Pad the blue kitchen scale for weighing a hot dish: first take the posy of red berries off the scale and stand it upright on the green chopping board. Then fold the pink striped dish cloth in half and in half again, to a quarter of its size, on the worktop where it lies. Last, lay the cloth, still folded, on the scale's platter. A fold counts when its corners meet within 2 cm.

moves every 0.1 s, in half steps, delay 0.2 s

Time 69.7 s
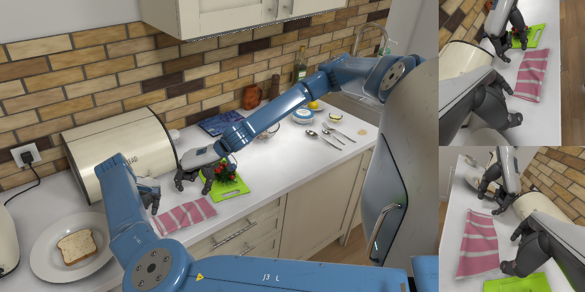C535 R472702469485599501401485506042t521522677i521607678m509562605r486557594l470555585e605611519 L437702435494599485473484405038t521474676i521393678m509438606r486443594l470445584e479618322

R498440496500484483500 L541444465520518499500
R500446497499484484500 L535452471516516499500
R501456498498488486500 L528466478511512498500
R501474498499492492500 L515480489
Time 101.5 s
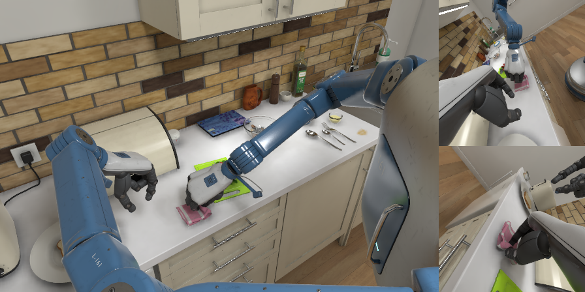C535 R481709454480590538411500454000t521556677i522583678m509562606r486557594l469556584e603625513 L439665418500600500433500426020t521463677i522404678m509438605r486443594l470445585e471609304

Rt501504498i501496499m500500499
Rt502519493i503481494m500500496r500500497l501500498
Rt504531486i506468487m500499495r500500496l501501496
Rt505537482i507463483m500500495r500500496
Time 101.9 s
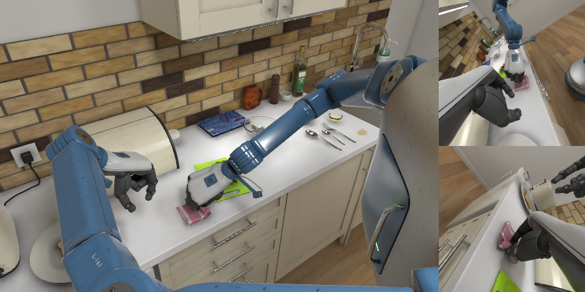C535 R481709454480590538411500454000t521561677i522583678m509562606r486557594l469556584e603625513 L439665418500600500433500426020t521463677i522404678m509438605r486443594l470445585e471609304

Ri507464483m500500495r500500496l501501496
Rm500500495r500500496l501501497
Rm500500496r500501496l501501497
Rm500500496r500501496l500501497
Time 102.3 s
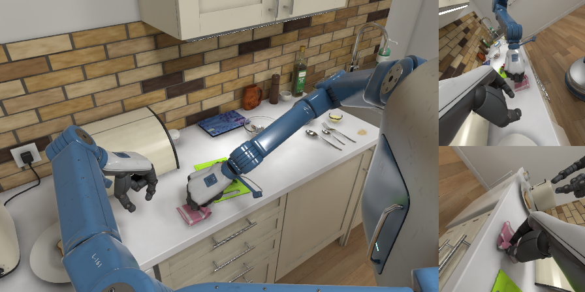C535 R481709454480590538411500454000t521562676i523581678m509562599r486557589l470557580e603625513 L439665418500600500433500426020t521463677i522404678m509438605r486443594l470445585e471609304

Rm500500496r500501496l500501497
Rm500500496r500501496l500501497
Rm500501496r500501497l500501497
Rr499502498
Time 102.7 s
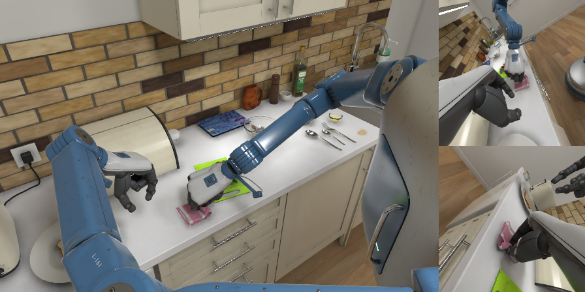C535 R481709454480590538411500454000t521562676i523582678m509562594r486558584l469559575e603625513 L439665418500600500433500426020t521463677i522404678m509438605r486443594l470445585e471609304

R503498500m500502498r499502498
R500484500498500499500e489490505
R496470499497500500500r500501499e490484508
R494458498e491482509
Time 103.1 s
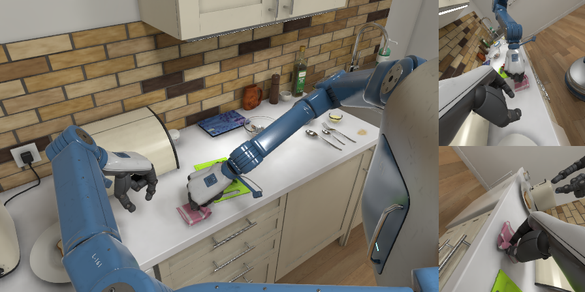C535 R481709454480590538411500454000t521562676i523582678m510564590r486560580l469560573e603625513 L439665418500600500433500426020t521463677i522404678m509438605r486443594l470445585e471609304

R495454494498500503500e494484505
R493454495
R494458498498500503500
R494462498
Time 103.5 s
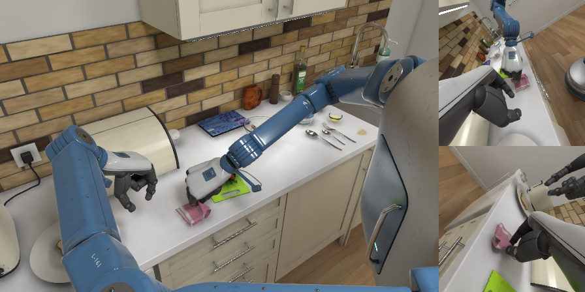C535 R480702454480591536411498454000t521562676i523581678m510565589r486561580l469560572e602621515 L439665418500600500433500426020t521463677i522404678m509438605r486443594l470445585e471609304

R497470498
hold
hold
R502498497
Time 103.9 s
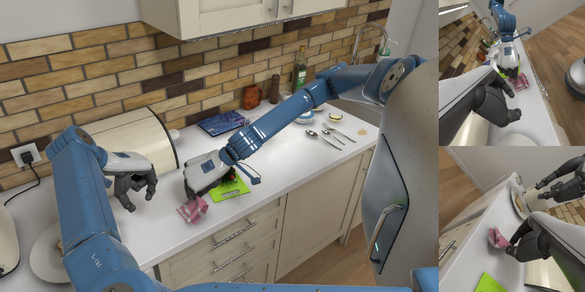C535 R478695454478591535411497454000t521562676i523582678m510565589r486561580l469560572e602618516 L439665418500600500433500426020t521463677i522404678m509438605r486443594l470445585e471609304

hold
hold
R502498497499500502500
hold
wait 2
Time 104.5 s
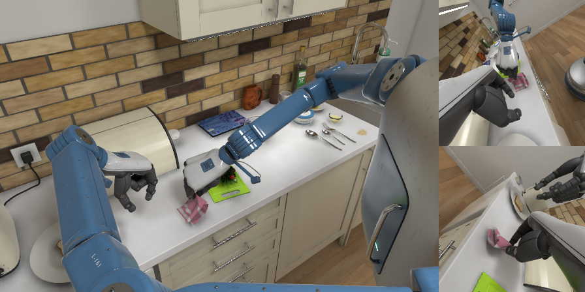C535 R478695453478591535411496454000t521562676i523582678m510565589r486561580l469560572e602618517 L439665418500600500433500426020t521463677i522404678m509438605r486443594l470445585e471609304

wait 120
R504508501497500508500
R509520501494500515500
R512528504492500519500
R513526502493500517500
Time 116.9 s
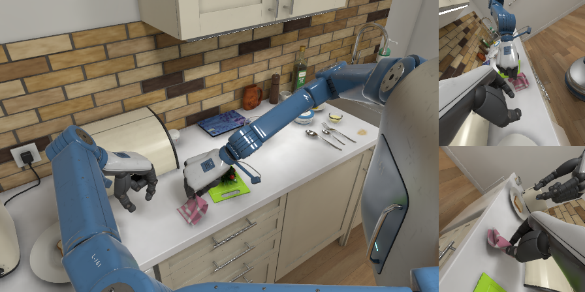C535 R478695453476591534411494455000t521562676i523582678m510565589r486561580l469560572e603618517 L439665418500600500433500426020t521463677i522404678m509438605r486443594l470445585e471609304

R509516501
R505506496499500504500
hold
R501498496
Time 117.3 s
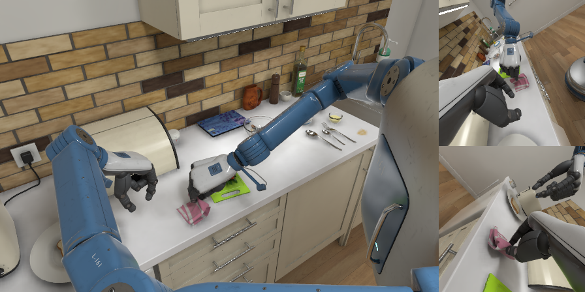C535 R480700454467590530412483455000t521562676i523582678m510565589r486561580l469560572e610618516 L439665418500600500433500426020t521463677i522404678m509438605r486443594l470445585e471609304

hold
hold
hold
L502496497500498500500
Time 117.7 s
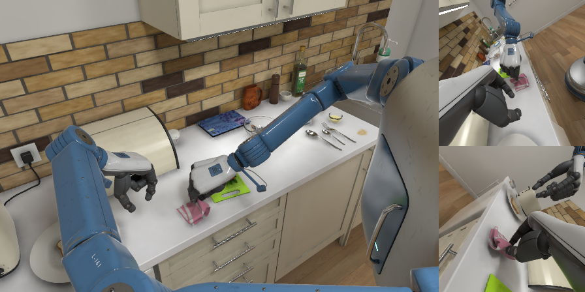C535 R479700454467589530412482455000t521562676i523582678m510565589r486561580l469560572e610618516 L439665418500600500433500426020t521463677i522404678m509438605r486443594l470445585e471609304

R502498497499500502500
R506504499497500505500 L502498497
R510512502496500509500
R515518506494500513500
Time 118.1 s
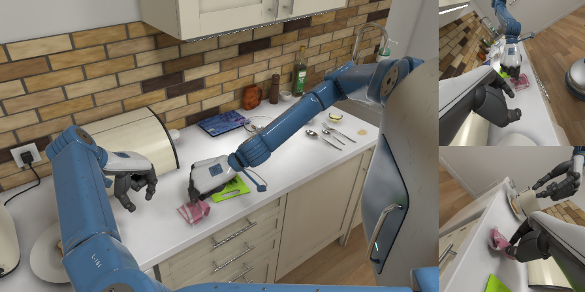C535 R479701454466589530412482456000t521562676i523582678m510565589r486561580l469560572e610618516 L439665418500600500434500425020t521463677i522404678m509438605r486443594l470445585e471609304

R520520507492500514500
R519518508494500513500
R518516505496498509500
R510510502
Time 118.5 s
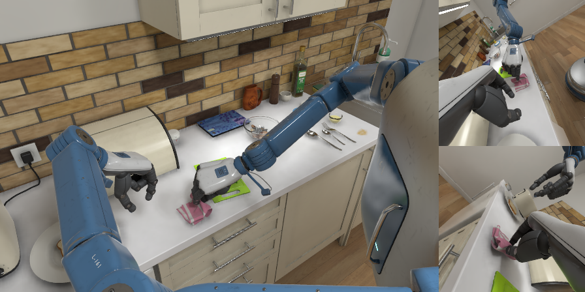C535 R481704455459588525414472457000t521562676i523582678m510565589r486561580l469560572e615619516 L439665418500600500434500425020t521463677i522404678m509438605r486443594l470445585e471609304

R506504499500500503500
hold
hold
hold
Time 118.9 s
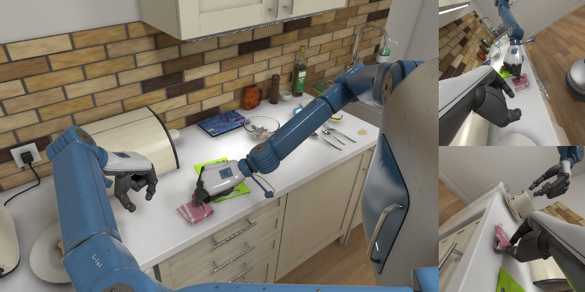C535 R483706456455586524416468457000t521562676i523582678m510565589r486561580l469560572e619619515 L439665418500600500434500425020t521463677i522404678m509438605r486443594l470445585e471609304

hold
Rt504532485i506467485m500499500
Rt502512494i503483493m499500503r500498505l502497503
R504496498t501487500i500504499m499499508r500498506l501497508
Rt500476500i498514500m500498509r500497511
Rt500475501i498517501m500499506l500499505
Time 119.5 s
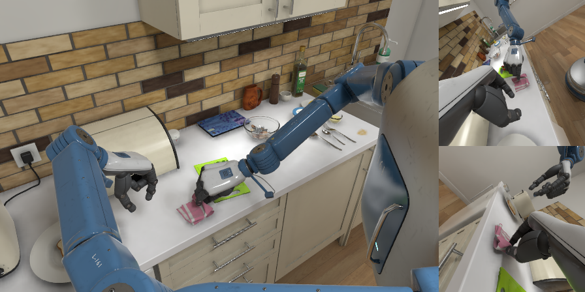C535 R483706456456586524415469457000t522561676i523581677m509564591r486559583l470557575e620620515 L439665418500600500434500425020t521463677i522404678m509438605r486443594l470445585e471609304

R501498498t499486501i498510501m500500503r500499507
Rt500497500m500500503r500500503l500500502
Rt500501500i500499500m500500503l500500503
Rm500500503
